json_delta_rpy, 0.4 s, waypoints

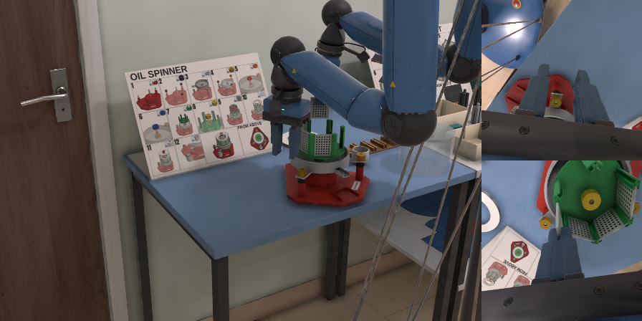R 417 -85 219, 11 9 -99, -64 77 0, 2. L 337 172 183, 0 0 -100, 99 17 0, 32. Base. Camera -423 1219 749, 59 -69 -42, -76 -65 -1

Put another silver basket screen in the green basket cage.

{"right": {"position": {"x": 0.0, "y": 0.9, "z": -23.7}, "grip": 0.00}, "left": {"position": {"x": -0.1, "y": -0.1, "z": 0.0}}, "base": {"forward": 0.0, "left": 0.1, "turn_left": 0.0}}
